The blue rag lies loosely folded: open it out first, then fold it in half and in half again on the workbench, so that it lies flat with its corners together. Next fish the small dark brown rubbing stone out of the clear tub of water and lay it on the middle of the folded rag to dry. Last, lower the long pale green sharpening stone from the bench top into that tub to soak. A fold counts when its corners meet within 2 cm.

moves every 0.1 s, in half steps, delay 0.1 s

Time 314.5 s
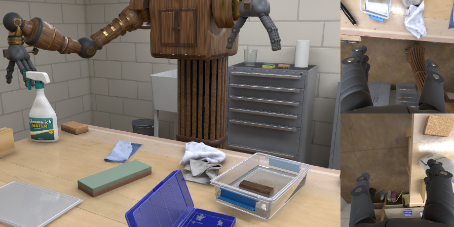C514 R345552601500600500587500450126t500425645i523574647m500574647r477574647e400523660 L564513527500600500413500550126t500576645i523426647m500426647r477426647e612421590

hold
Li500498499r500498499
Li500490495r500490495
Li500486493r500486493
Li500480489r500480489
Li500485491r500485491
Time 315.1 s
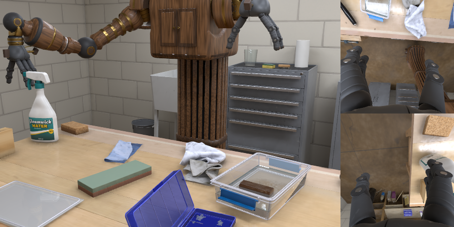C514 R345552601500600500587500450126t500425645i523574647m500574647r477574647e400523660 L564513527500600500413500550126t500576645i523415641m500426647r477415641e612421590

Li500487491r500487491
Li500491493r500491493
hold
Lt500499500m500501500
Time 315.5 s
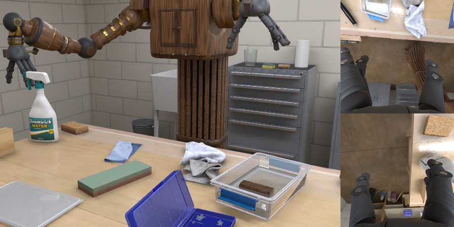C514 R345552601500600500587500450126t500425645i523574647m500574647r477574647e400523660 L564513527500600500413500550126t500576645i523398630m500426647r477398630e612421590

L507512504500512506500t500495500m500505500
L520530511498528515500m500505500
L521542515496538522500t500495500m500505500
L513548515492542523500t500496500m500504500
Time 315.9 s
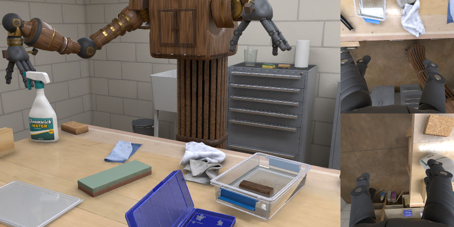C514 R345553601500600500587500450126t500425645i523574647m500574647r477574647e400523660 L566517528493600500421494561123t500571645i523398630m500431647r477398630e620427590

L500548515491542521500t500496500m500505500
L487546512490540517500m500504500
L476544511488538516500t500497500m500504500
R496502501 L470542513488538516500t500497500m500504500
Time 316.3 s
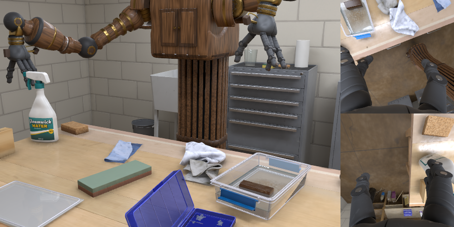C514 R345552601500600500587500450126t500425645i523574647m500574647r477574647e400523660 L564529531475597497448489585112t500567645i523398630m500437647r477398630e640460593

L470540511488538516500t500497500m500504500
Re500500500 L471540508487536514500t500497500m500504500e507610502
L469538507487534514500t500497500m500504500e497640503
L462536507489530512500t500497500m500504500
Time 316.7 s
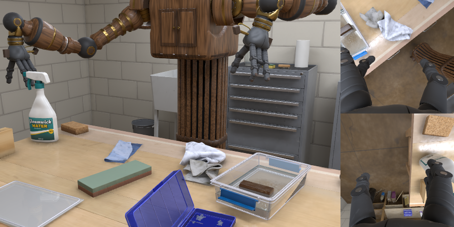C514 R345552601500600500587500450126t500425645i523574647m500574647r477574647e400523660 L558537533464593496472493596104t500563646i523398630m500441647r477398630e642478593

L462534507488528510500t500497500m500504500
L456538506486532508500t500497500m500504500
L448544508486536508500t500497499m500504500
L442548508486538510500t500497499m500504500
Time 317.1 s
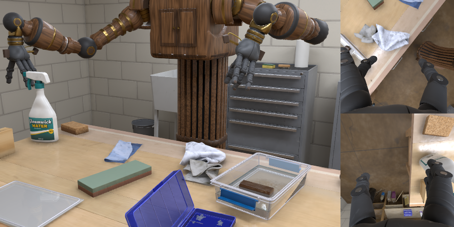C514 R345552601500600500587500450126t500425645i523574647m500574647r477574647e400523660 L547546534456590498499502600095t500559646i523398630m500447647r477398630e634513594

L436552508486540508500t500496500m500505500
L430556509485540506500t500496500m500505500
L422556512485542504500t500496500m500505500
L418556513487542504500t500496500m500505500
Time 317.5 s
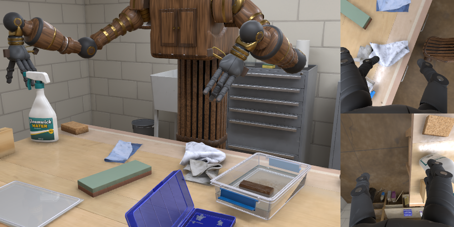C514 R345552601500600500587500450126t500425645i523574647m500574647r477574647e400523660 L535557536451587502526512596087t500556645i523398630m500451647r477398630e619533595

L415554516488542501500t500496500m500505500
L416554518490542501500t500496500m500505500
L414552518491542498500t500496500m500505500
L412548521491542498500t500495500m500505500
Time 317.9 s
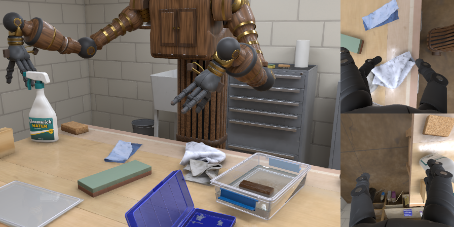C514 R345552601500600500587500450126t500425645i523574647m500574647r477574647e400523660 L516569539452587511554520581077t500552645i523398630m500457647r477398630e591551598

L408544522491542496500t500495500m500505500
L408542522490542494500t500495500m500505500
L409540524490542494500t500496500m500505500
L410536526490544494500t500496500m500505500
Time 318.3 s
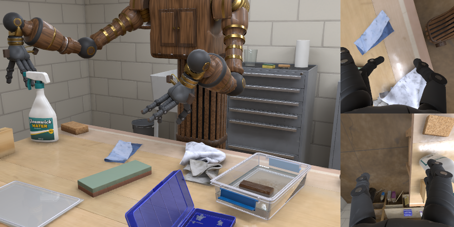C514 R345552601500600500587500450126t500425645i523574647m500574647r477574647e400523660 L494580544460589521580523555065t500546645i523398630m500463647r477398630e556557603

L410530528489546491500m500505500
L409526530487548489500t500496500m500505500
L410520536487552489500t500495500m500505500
L424512534489546491500m500505500
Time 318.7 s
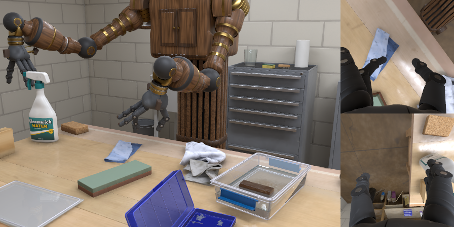C514 R345552601500600500587500450126t500425645i523574647m500574647r477574647e400523660 L476586550473593525595520525057t500543645i523398630m500468647r477398630e538553606

L460502520494524493500t500495500m500505500
L491500507498506499500t500495500m500505500
Lt500495500m500505500
Lt500495500m500505500
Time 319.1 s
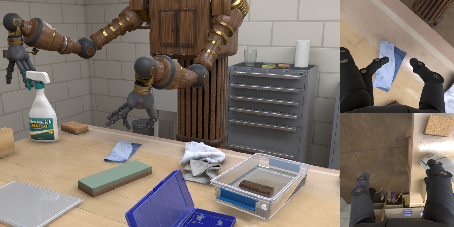C514 R345552601500600500587500450126t500425645i523574647m500574647r477574647e400523660 L469587554481595525598517509046t500538645i523398630m500474647r477398630e527549609

Lt500495500m500505500
Lt500495500m500505500
Lt500495500m500505500
Lt500495500m500505500
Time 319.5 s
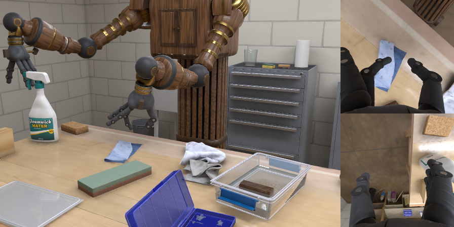C514 R345552601500600500587500450126t500425645i523574647m500574647r477574647e400523660 L469587554481595525598518509035t500533645i523398630m500480647r477398630e527549609

Lt500495500m500505500
Lt500494500m500506500
Lt500494500m500506500
L500498500t500494500m500506500
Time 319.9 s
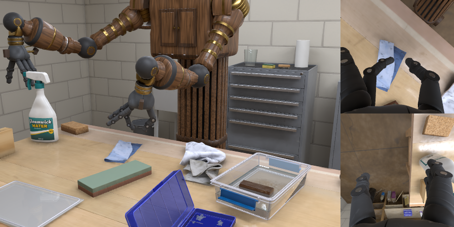C514 R345552601500600500587500450126t500425645i523574647m500574647r477574647e400523660 L469587553481595525598518509023t500527645i523398630m500486647r477398630e527549609

L500500500499500498500t500494500m500506500
L499508498502502491500t500494500m500506500
L498518499504502484500t500494500m500506500
L496522499505502482500t500494500
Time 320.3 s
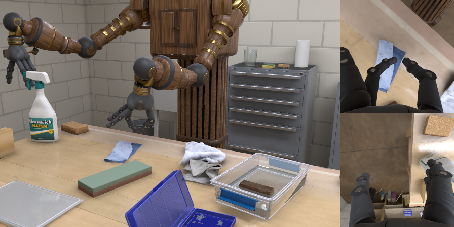C514 R345552601500600500587500450126t500425645i523574647m500574647r477574647e400523660 L469589553487596526599511509008t500520645i523398630m500494647r477398630e525547607

L494524500506504484500t500494500
L495530505503502489500t500494500
L500534506498500494500t500494500
L502530499t500494500
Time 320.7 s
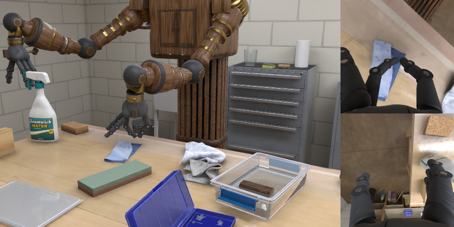C514 R345552602500600500587500450126t500425645i523574647m500574647r477574647e400523661 L468596554496596529600502507000t500513645i523398630m500496647r477398630e522544605

R501498496 L503520495t500494500
R499500498 L503514495t500494500
R500500500 L502514499t500496498i500499499m500505497r500499499
R501498504 L501512502498500501500t500497498i500501501m500505497r500501501
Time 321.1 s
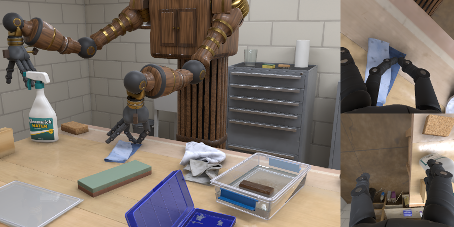C514 R345553600500600500587500451126t500425645i523574647m500574647r477574647e401523660 L469600553496596529600502508000t500509646i523399630m500495647r477398630e523544605

R500496506 L497510505
R499498504 Lt500495498i500502502m500511497r500502502
Lt500492497i500504503m500515494r500504503
Lt500491496i500507506m500517493r500507506
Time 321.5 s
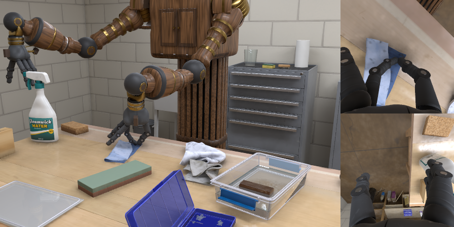C514 R346552601500600500587500450126t500425645i523574647m500574647r477574647e400523660 L468601553496596528600502507000t500510645i523401633m500497647r477401633e523544605

R498500501 Li500507505r500507505
Li500506505r500506505
R500498500 Li500507504r500507504
L500502500i500506504m500515492r500506504
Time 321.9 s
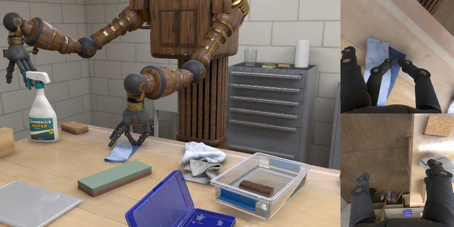C514 R345552602500600500587500450126t500425645i523574647m500574647r477574647e400523660 L468601553496596528600502507000t500510645i523408638m500497647r477408638e523544605

L494500500t500495497i500500499m500508495r500500499
L487500499t500497499i500491493m500501498r500491493
R500500500 L487500499t500508500i500488491m500487500r500488491
L492500500t500501500i500488491m500494500r500488491
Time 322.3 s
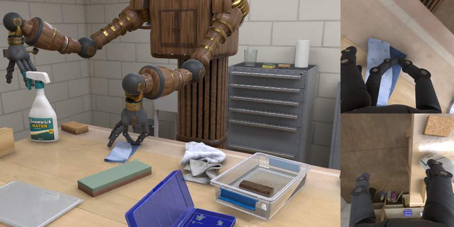C514 R345552601500600500587500450126t500425645i523574647m500574647r477574647e400523660 L466601553496596528600502507000t500511645i523405635m500494647r477405635e521543604

L494500500t500509500i500493495m500488500r500493495
L494500500t500505500i500496497m500496500r500496497
L494500500t500514500m500489500
L494500502t500508500m500497500
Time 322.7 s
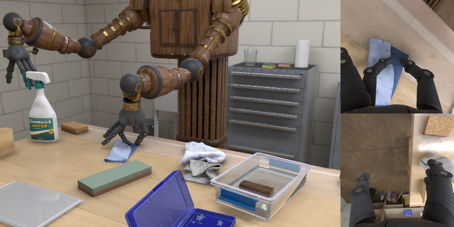C514 R345552601500600500587500450126t500425645i523574647m500574647r477574647e400523660 L465601553496596528600502507013t500516645i523397629m500485647r477397629e521542604

L494500500t500516500m500490500
L494500500t500510500m500496500
L494498500t500516500m500490500
L494498502t500510500m500495500
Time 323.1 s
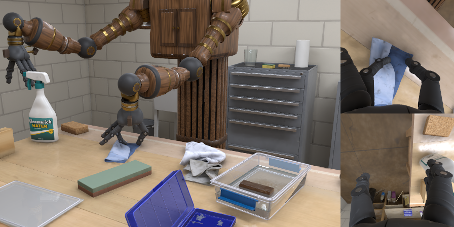C514 R345552601500600500587500450126t500425645i523574647m500574647r477574647e400523660 L463601553496596528600502507034t500529644i523397629m500477647r477397629e520541603

L494500502t500509500m500491500
L494500502t500501500
L497498503t500501500m500493499
R503496503 L497498505t500502501m500494500
